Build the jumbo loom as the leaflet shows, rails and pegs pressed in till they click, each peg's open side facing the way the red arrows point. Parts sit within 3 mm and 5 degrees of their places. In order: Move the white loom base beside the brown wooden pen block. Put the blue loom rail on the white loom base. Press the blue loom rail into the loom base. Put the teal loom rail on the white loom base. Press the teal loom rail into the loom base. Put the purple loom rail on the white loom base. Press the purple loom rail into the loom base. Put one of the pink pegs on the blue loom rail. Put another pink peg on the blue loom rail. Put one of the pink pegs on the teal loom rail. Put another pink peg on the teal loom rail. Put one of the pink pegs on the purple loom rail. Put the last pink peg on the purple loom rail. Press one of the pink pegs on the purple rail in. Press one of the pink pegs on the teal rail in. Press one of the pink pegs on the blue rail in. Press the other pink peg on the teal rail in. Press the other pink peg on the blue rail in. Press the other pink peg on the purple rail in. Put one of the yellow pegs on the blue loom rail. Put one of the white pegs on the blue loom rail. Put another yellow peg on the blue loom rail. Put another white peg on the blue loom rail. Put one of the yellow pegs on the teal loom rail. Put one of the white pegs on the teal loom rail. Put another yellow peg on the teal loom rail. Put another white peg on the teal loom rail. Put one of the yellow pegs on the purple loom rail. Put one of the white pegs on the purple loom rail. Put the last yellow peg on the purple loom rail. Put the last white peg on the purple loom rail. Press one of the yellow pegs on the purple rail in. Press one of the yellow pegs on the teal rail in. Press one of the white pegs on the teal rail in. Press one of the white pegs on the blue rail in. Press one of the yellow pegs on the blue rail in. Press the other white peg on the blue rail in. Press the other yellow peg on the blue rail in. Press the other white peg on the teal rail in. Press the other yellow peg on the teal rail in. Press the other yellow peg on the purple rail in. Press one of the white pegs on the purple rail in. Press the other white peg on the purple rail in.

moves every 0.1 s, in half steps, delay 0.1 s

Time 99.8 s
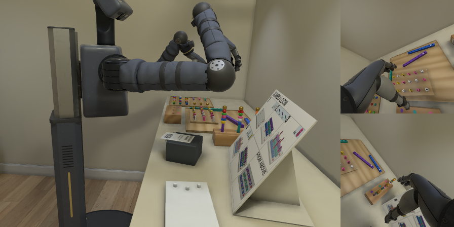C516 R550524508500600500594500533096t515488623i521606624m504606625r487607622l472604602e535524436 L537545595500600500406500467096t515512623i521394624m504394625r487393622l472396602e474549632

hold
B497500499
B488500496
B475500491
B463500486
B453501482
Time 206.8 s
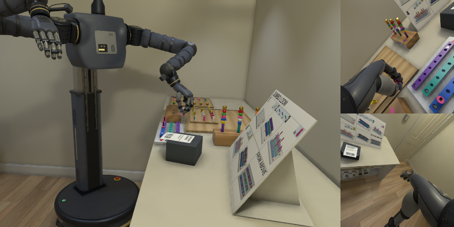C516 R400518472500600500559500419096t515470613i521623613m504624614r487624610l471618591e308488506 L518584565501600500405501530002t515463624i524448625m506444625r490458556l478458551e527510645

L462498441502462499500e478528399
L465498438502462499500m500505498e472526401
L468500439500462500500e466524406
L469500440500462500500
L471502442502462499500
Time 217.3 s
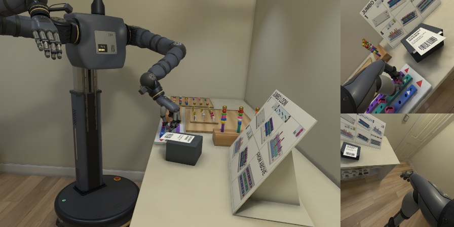C516 R400518472500600500559500419096t515470613i521623613m504624614r487624610l471618591e308489506 L502591517504600500405504532002t516462624i524445625m506444625r490457556l478459551e508512593

hold
hold
hold
L501502502
L501504502
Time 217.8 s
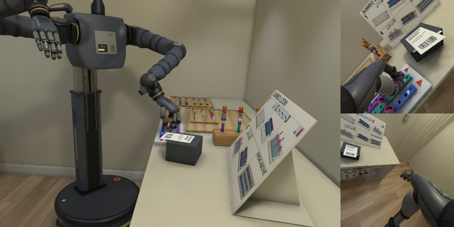C516 R400518472500600500559500419096t515470613i521623613m504624614r487624610l471618591e308489506 L502591517504600499405504532002t516462624i524445625m506444625r490457556l478459551e508512593

hold
L500500500t500495499m500503499
L500498500t500498500i500501500m500501500
Lt500501500i500499500m500499500
Lt500502500i500498500m500498500
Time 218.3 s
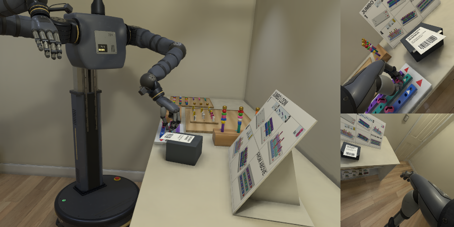C516 R400518472500600500559500419096t515470613i521623613m504624614r487624610l471618591e308489506 L502591517504600499405504532003t516463624i524445625m506443625r490457556l478459551e508513593

Lt500503500i500496500m500497500
Lt500504500i500495500m500496500
Lt500504500i500494500m500495500r500500503l500501501
Lt500504500r500501504l501502505
Lr500502507l501501504
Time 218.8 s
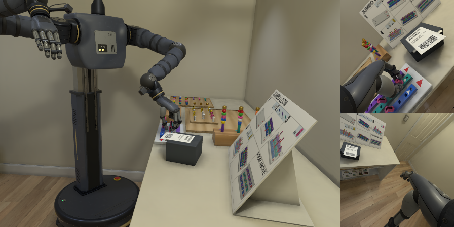C516 R400518472500600500559500419096t515470613i521623613m504624614r487624610l471618591e308489506 L502591517504600500405504532014t515468624i524438625m506438625r490458558l478459552e508512593

hold
L500498500r500499503l500500502
L498490501r500500502
L501478504r500500502l500500502
L509472511500496500500l500500502
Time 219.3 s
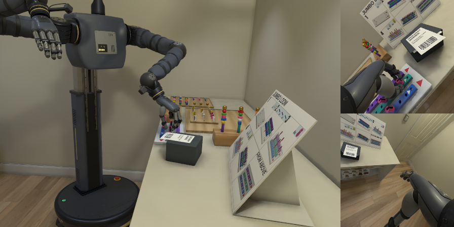C516 R400518472500600500559500419096t515470613i521623613m504624614r487624610l471618591e308489506 L502590517504600499405504532018t515470624i524437625m506436625r490459564l478460557e508512593

L516470521501492502500t500503500i499497500m500498500r500501501
L528478539501490502500
L538488559500488500500i500498500l501500501e536484548
L551496577498486501500e542486561
L560498585500482503500l500501501e543490573
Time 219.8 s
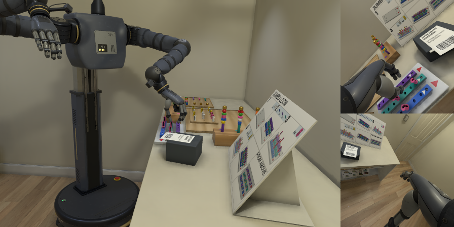C516 R400518471500600500559500419096t515470613i521623613m504624614r487624610l471618591e308489506 L509584528503600500403503524023t515472624i524434625m506435625r490460566l479460559e514508600

L565500589501482502500e539490574
L565502589501482502500e536490580
L565504589501482502500e531490580
L564504590500484500500l501500500e526492583
L562502591500484500500e520492583
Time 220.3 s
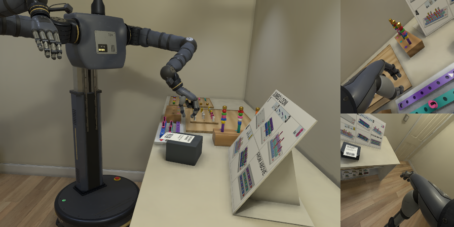C516 R400518472500600500559500419096t515470613i521623613m504624614r487624610l471618591e308489506 L526585552502600500400502507023t515472624i524434625m506434625r490460566l478461560e524505621

L562500591501482502500e516490583
L562500591501482502500e512486584
L560502592500482500500e506492584
L560500592500482500500e502490584
L562498591501484502500e498486582
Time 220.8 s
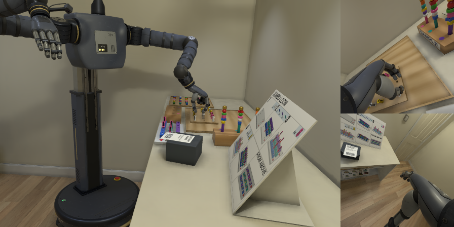C516 R400518472500600500559500419096t515470613i521623613m504624614r487624610l471618591e308489506 L542585577501600500400501491023t515472624i524434625m506434625r490460566l479461560e528503644

L562496591501484502500e493490576
L561498589500482500500e489494574
L556502583500482500500e489490561
L550508572500484500500
L539522551500486500500
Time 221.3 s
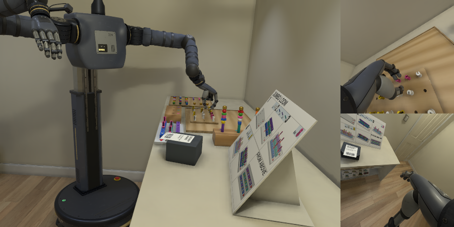C516 R400518472500600500559500419096t515470613i521623613m504624614r487624610l471618591e308488506 L557585600500600500403500475023t515472624i524434625m506434625r490460566l479461560e526500664

L524538532500488500500
L508544514500490500500
L500538503500494500500
L499522498500496500500
L499508498
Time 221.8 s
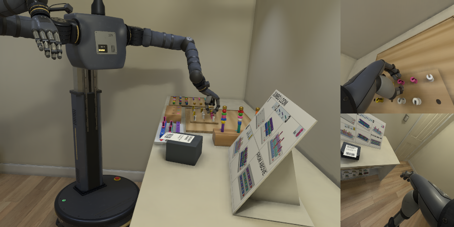C516 R400518472500600500559500419096t515470613i521623613m504624614r487624610l471618591e308489506 L561594606500600500406500467023t515472624i524434625m506434625r490460566l479461560e525503666

hold
hold
L500506500
L500512500t500497500i500503500m500504500
Lt500496500i500504500m500505500
Lt500496500i500504500m500505500
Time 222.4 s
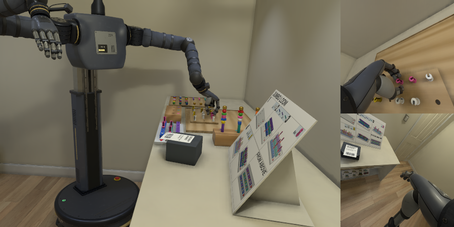C516 R400518472500600500559500419096t515470613i521623613m504624614r487624610l471618591e308489506 L561596606500600500406500466021t515472624i524435625m506435625r490460566l479461560e525504665

Lt500496500i500504500m500505500
Lt500497500i500504500m500505500
Lt500496500i500505500m500505500
Lt500496500i500505500m500505500
Lt499496500i500505500m500505500
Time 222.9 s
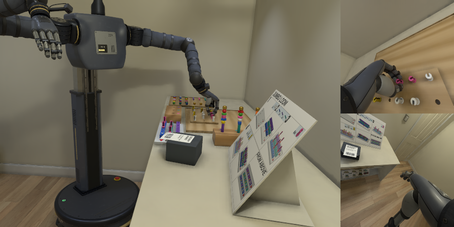C516 R400518472500600500559500419096t515470613i521623613m504624614r487624610l471618591e308489506 L561596606500600500406500466008t516466624i524442625m506444625r490460566l479461560e525504665

Lt499501500i500505500m500500499
L500494500t500497499i499501499m500502498
L500484500t501492498i499502499m500504498r500499498l500500498
L502466499500502500500t501492498i499500499r500500497l500500497
L498454497500506500500t501494498i499502499
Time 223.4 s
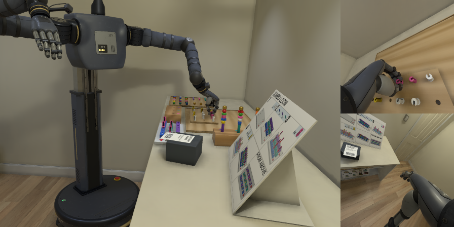C516 R400518472500600500559500419096t515470613i521623613m504624614r487624610l471618591e308489506 L562595606500600500406500466004t515464624i524445625m507445625r490460565l479461559e525504666

L486448485500508500500i499503499r500500497l501500497e499478511
L471454472502510499500r500500497e502482496
L452470451502512499500t500495499l500499498e508490471
L437490435502512499500r499499498e512500450
L432498424500512500500
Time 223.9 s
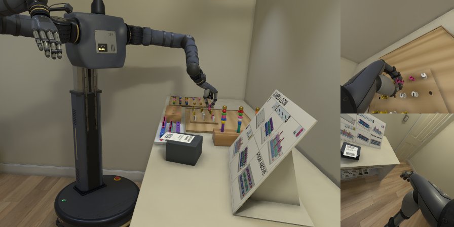C516 R400518472500600500559500419096t515470613i521623613m504624614r487624610l471618591e308488506 L556583600500600500403500474003t516464624i524445625m507446626r491460561l479461555e525500666

L429500423500512500500l500499499
L426502426500512500500
L425502424500512500500e504512419
L426502423500512500500e500508414
L425500421502514499500e495510411
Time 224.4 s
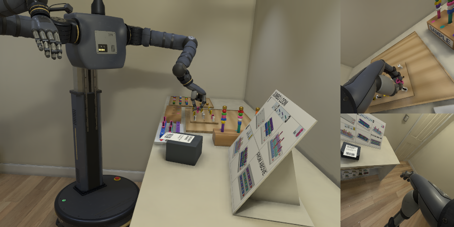C516 R400518472500600500559500419096t515470613i521623613m504624614r487624610l471618591e308489506 L537583579501600500401501485003t516464624i524445626m507446626r490459559l478459554e528503647

L425502424503514500500e490514414
L425502429500512500500e485516418
L433508438500512500500e483516428
L444516450500510500500e481518439
L466526468500508500500
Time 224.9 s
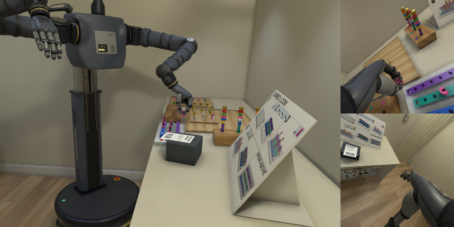C516 R400518472500600500559500419096t515470613i521623613m504624614r487624610l471618591e308489506 L517584560502600501400502497003t516464624i524445626m507446626r490459559l478459554e525506625

L483532485500506500500
L495522496
L500508500498502501500
hold
hold
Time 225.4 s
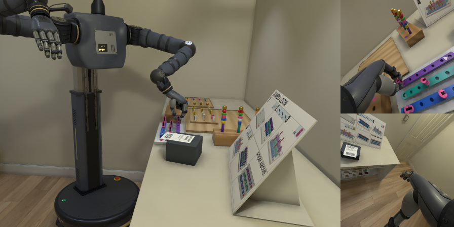C516 R400518472500600500559500419096t515470613i521623613m504624614r487624610l471618591e308488506 L512590555502600501400502501003t516464624i524445626m507446626r490459559l478459554e523510619

L499498498
hold
L500500500499506498500t499495498m499503499r500499499
L500504503497514500500
L501506504498516501500
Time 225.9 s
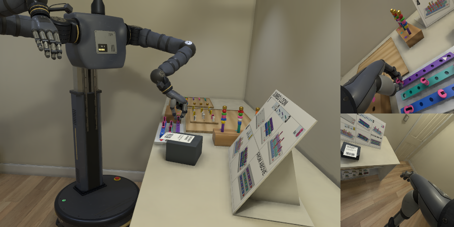C516 R400518471500600500559500419096t515470613i521623613m504624614r487624610l471618591e308488506 L512590555502600501400502503003t516464624i524445626m506446626r490459559l478459554e523510619

L501506502
L500506500
hold
hold
hold
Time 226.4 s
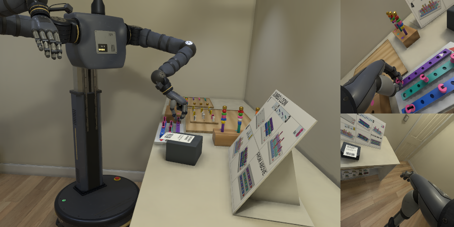C516 R400518472500600500559500419096t515470613i521623613m504624614r487624610l471618591e308488506 L512591555502600500401502510003t515464624i524445625m506446626r490458559l478459553e524510621

hold
L500502500500496500500
L500504500500492500500
L500502500500492500500
L500500500t500497499i500502499m500502499
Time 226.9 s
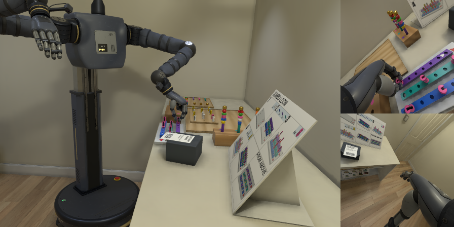C516 R400518472500600500559500419096t515470613i521623613m504624614r487624610l471618591e308488506 L512591555502600500400502508003t515464624i524445625m506446626r490458559l478459553e523511621

Lt500499500i500501500m500501500
Lt500501500i500499500m500499500
Lt500502500i500498500m500498500
Lt500503500i500496500m500496500
Lt500504500i500495500m500495500
Lt500504500i500494500m500492500r500501503l500501502
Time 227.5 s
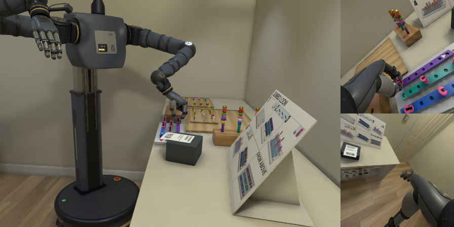C516 R400518472500600500559500419096t515470613i521623613m504624614r487624610l471618591e308488506 L512591555502600500400502506008t515466624i524443625m506444626r490458559l478459553e523511620

Lt500502500r500502503l501502503
Lr500502504
Lr500501503l501501503
L498498501l500500502
L498488501r500500502l500500502
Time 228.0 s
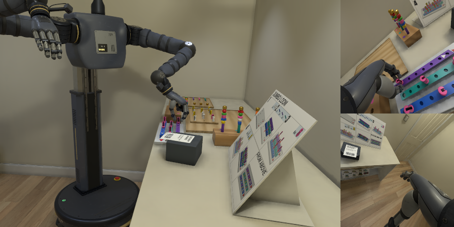C516 R400518472500600500559500419096t515470613i521623613m504624614r487624610l471618591e308488506 L512591555502600500400502506018t515469624i524437625m506436626r490461563l479461557e523511620

L501476502m501500500e504484502
L509470508500496500500r500499502l500500501e509478511
L523470517500492500500t500503501i500498500m500498500e510478520
L544478534500490500500e514482542
L562486548498488501500t500502500e517482562
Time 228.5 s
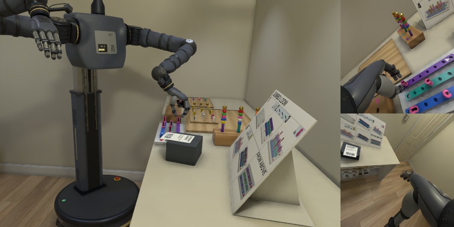C516 R400518471500600500559500419096t515470613i521623613m504624614r487624610l471618591e308488506 L514586557502600500400502503019t515470624i524436625m506436626r490460566l478461559e525507623

L576494560498486501500e515482569
L584500564501484502500
L588502569501484502500
L587504572500484500500
L590504575500484500500e500490573
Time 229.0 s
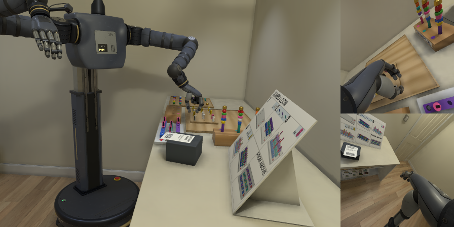C516 R400518472500600500559500419096t515470613i521623613m504624614r487624610l471618591e308488506 L534584573500600500401500490022t515472624i524435625m506434626r490460566l478461559e528503642

L590502572500484500500e499482564
L584500567500484500500
L572504558500486500500
L553522543500486500500
L533538527500488500500
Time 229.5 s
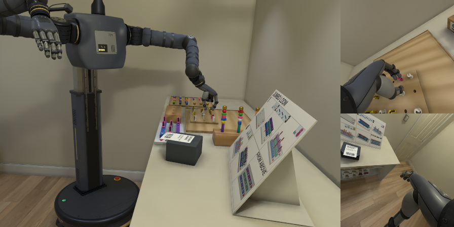C516 R400518472500600500559500419096t515470613i521623613m504624614r487624610l471618591e308489506 L557585591500600500403500476022t515472624i524435625m506434626r490460566l478461559e527501658

L517546512500490500500
L506540501500492500500
L500524497
hold
hold
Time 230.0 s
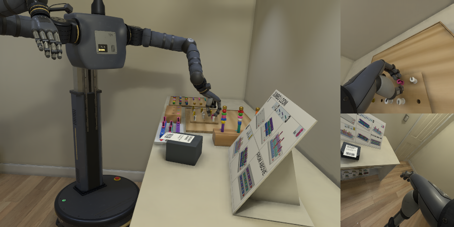C516 R400518471500600500559500419096t515470613i521623613m504624614r487624610l471618591e308489506 L561595595499600500405499468022t515472624i524435625m506434626r490460566l478461559e527506656

hold
L498506501
L497512500t500496500i500505500m500505500e501498494
Lt500495500m500506500
Lt500495500i500506500m500506500
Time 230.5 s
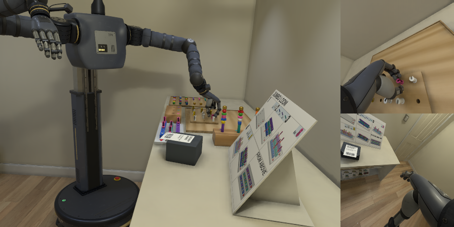C516 R400518472500600500559500419096t515470613i521623613m504624614r487624610l471618591e308489506 L561596595500600500405499468021t515471624i524436626m506435626r490460566l478461559e527506655

Lt500496500i500506500m500506500
Lt500496500i500506500m500506500
Lt500496500i500506499m500506499
Lt500496500i500506499m500506499
Lt500497499i499502499m500502499
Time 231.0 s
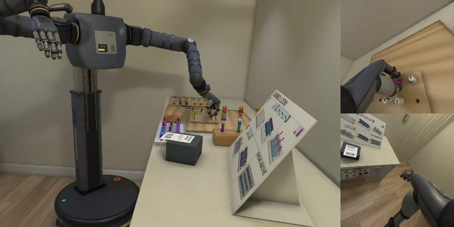C516 R400518472500600500559500419096t515470613i521623613m504624614r487624610l471618591e308489506 L561596595500600500405500468005t515465625i524445626m506445626r490460566l478461559e527506655

Lt501492497i498503499m500503498r500500498l501499499
Lt501491497r500500497l501499497
Lm500504498r500500497
L500492500t501493498i499505498r500500497l501500497
L500482500r500500497
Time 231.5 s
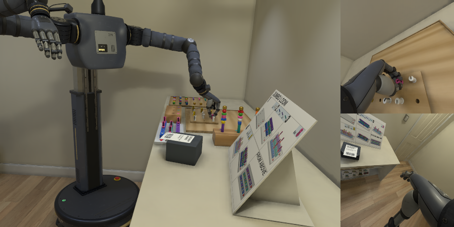C516 R400518472500600500559500419096t515470613i521623613m504624614r487624610l471618591e308489506 L561596595500600500405500468003t515463624i524445626m506445626r490460563l479460557e527506655

L500466500500502500500r500500497l500500498
L495456496500506500500
L481456479502508499500r500499497l500500498
L466466458502510499500
L447480437500512500500t500493498r500499497l500499498e506492458
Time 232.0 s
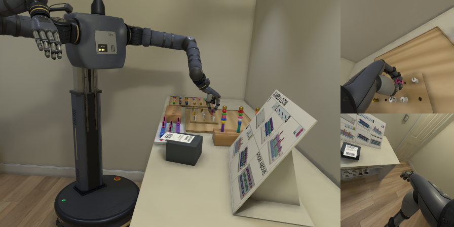C516 R400518472500600500559500419096t515470613i521623613m504624614r487624610l471618591e308489506 L560589594500600500405500470003t515463624i524446625m506445626r490460560l479460554e527502657

L435494424500512500500e505500441
L427500415500512500500e502510423
L428500412502512499500i499504499r499499499l500499499e498512418
L426500410502512499500e493510412
L424500410500514500500e488510411
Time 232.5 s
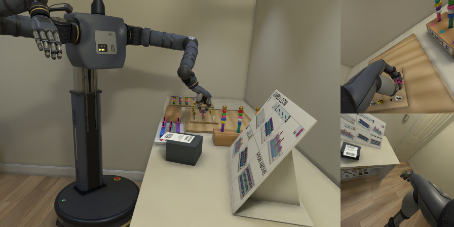C516 R400518472500600500559500419096t515470613i521623613m504624614r487624610l471618591e308488506 L543585573501600500402501482003t515463624i524445625m506445626r490458556l478459551e528503641

L424500410500514500500
L423500413500512500500
L426502416500512500500e470512412
L431504419500512500500
L442502424499512498500
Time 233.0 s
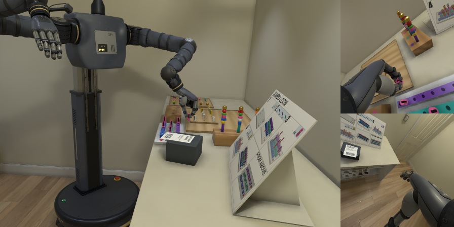C516 R400518472500600500559500419096t515470613i521623613m504624614r487624610l471618591e308488506 L525585551501600501400501493003t515463624i524445626m506445626r490458556l478459551e523507617

L450504435499510498500
L466516456500510500500
L480526477500508500500
L492520493
hold
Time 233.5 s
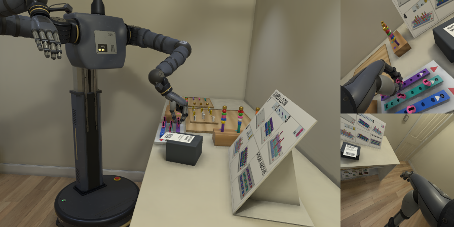C516 R400518471500600500559500419096t515470613i521623613m504624614r487624610l471618591e308488506 L511589534502600501400502503003t515463624i524445626m506445626r490458556l478459551e515511603

hold
L500500500
hold
L501504502497492500500
L502506506494484499500e498502497
L502508506
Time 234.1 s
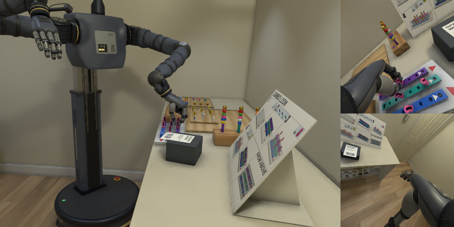C516 R400518472500600500559500419096t515470613i521623613m504624614r487624610l471618591e308488506 L511590533502600500400502503003t515463624i524445626m506445626r490458556l478459551e515512603

L501506502500496500500
hold
hold
hold
L501504502
L501506502
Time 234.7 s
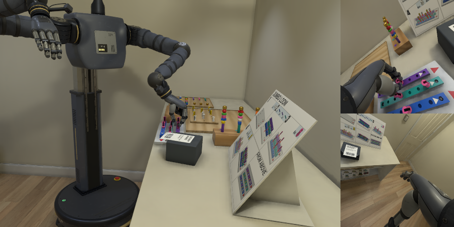C516 R400518472500600500559500419096t515470613i521623613m504624614r487624610l471618591e308488506 L512591534502600499400502496003t515463624i524446626m506445626r490458556l478459551e514512602

L500502500
L498500501t501495499i499503499r500499500
Lt500498500i500501500m500501500
L500500500t500501500i500499500m500499500r500501500
Lt500502500i500498500m500498500r500501500
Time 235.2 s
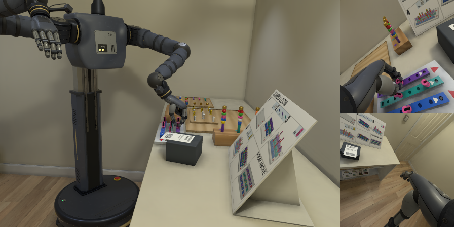C516 R400518472500600500559500419096t515470613i521623613m504624614r487624610l471618591e308488506 L511591534502600499400502496003t515464624i524445626m506445626r490457556l478459551e514513602

Lt500503500i500496500m500496500
Lt500503500i500496500m500496500
Lt500501500
Li500497500m500498500r500500503l500500503
L500498500t500502500i500496500m500497500r500501504l500501503
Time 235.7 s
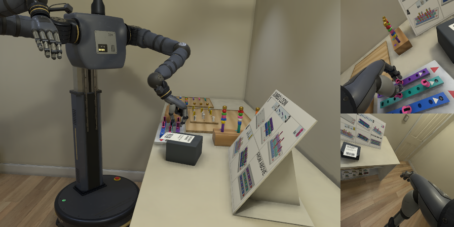C516 R400518472500600500559500419096t515470613i521623613m504624614r487624610l471618591e308488506 L511591534502600499400502496011t515467624i524441626m506440626r490458556l478459551e514513602

L500496500r500501507l501502506
L498492501t500503500m500497500
L501488502r500500504l500500503
L503482500r500500502l500500502
L502468503r500500502
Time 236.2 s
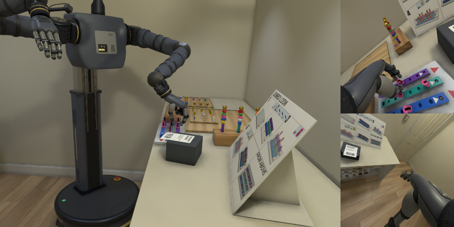C516 R400518472500600500559500419096t515470613i521623613m504624614r487624610l471618591e308488506 L511590534502600499400502496018t514470624i524437626m506437626r490459564l478460558e515512602

L502456503
L501468502l501500501
hold
hold
hold
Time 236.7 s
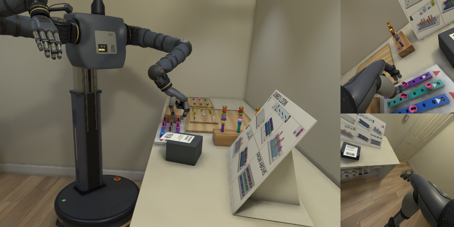C516 R400518472500600500559500419096t515470613i521623613m504624614r487624610l471618591e308488506 L512583535502600499400502496018t514470624i524437626m506436626r490459566l479461559e516508604

Lt505498500i500495500m500499500
Lt527487497i501480501m500488503r500501507l500501501
Lt546469485i503445491m500457503r499493532l499500516
Lt544453469i503434477m499430489r494453553l492480539
Lt520445458i501450476m498435479r494408532l482437536
Lt496456463r494411500l481423510
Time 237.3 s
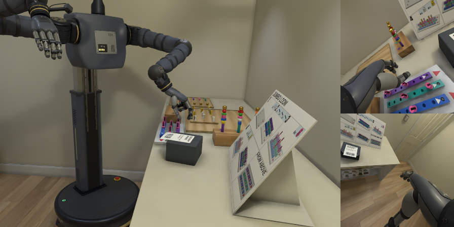C516 R400518472500600500559500419096t515470613i521623613m504624614r487624610l471618591e308488506 L512583535502600499400502496038t561441611i527384618m506392629r489450603l478459580e516508603

Lt487475480i499493493m499481484l486444488
Lt491493496i498501501m499492493l496478487
Lt498507507i493520516m499516511r500505503l499496497
Lt494521512i491553525m499567519r502543517l503521512
Lt484535511i493576518m501598488r505586498l512558510
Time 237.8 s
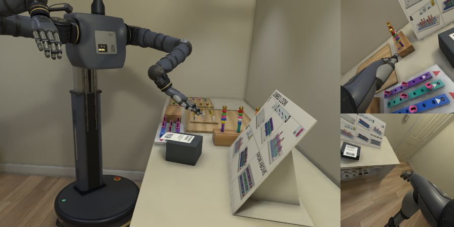C516 R400518472500600500559500419096t515470613i521623613m504624614r487624610l471618591e308488506 L512583535502600499400502496024t558400578i523368609m504354609r483363605l458382590e516509603

Lt471543500i498565505m502577457r506583460l518574478
Lt473536493i501538496m503536453r505548451l514552459
Lt482523495i501514497r502512469l509518464
Lt492507496i500505499
Lt496503499i501504499r500500494l501500495
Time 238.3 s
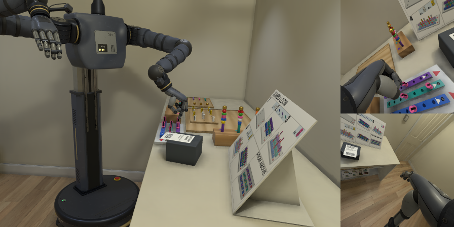C516 R400518472500600500559500419096t515470613i521623613m504624614r487624610l471618591e308488506 L512583535502600499400502496000t526452583i517450625m506456576r490460572l477462565e516508603

L501506502t497502499i500502499
L501516502501500504500t498502499i500501500
L498520501502500506500
Lt500500499
hold
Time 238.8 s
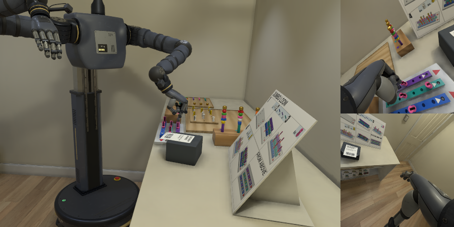C516 R400518472500600500559500419096t515470613i521623613m504624614r487624610l471618591e308488506 L512585535500600500400500496000t521456581i517453624m506457575r490460567l478462560e516510604

L500500500
hold
L500502500
L499508498
L500514500
L501516502e498502497
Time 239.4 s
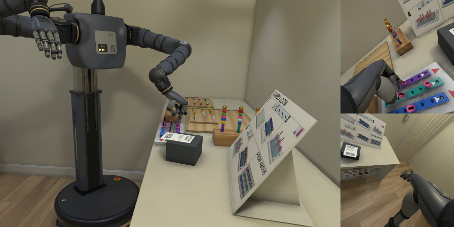C516 R400518472500600500559500419096t515470613i521623613m504624614r487624610l471618591e308488506 L511587534500600500400500496000t521456580i517453624m506457575r490460567l478462560e516511603

L502522503
L501526502i500498501
L500528503i499495502
Li499495502
L496510505i499494502
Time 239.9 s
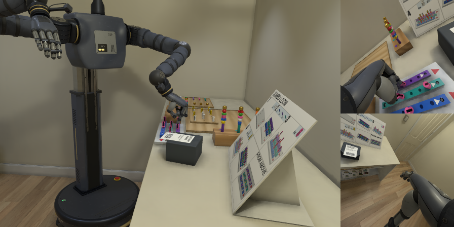C516 R400518472500600500559500419096t515470613i521623613m504624614r487624610l471618591e308488506 L512589534501600499400500496000t521456580i518457623m506457575r490460567l478462560e515511603

L495488506i499493502
L487480487i499493502
L475482451i499497501
L461494426i500501500e452502434
L454502420i500504499e441508429
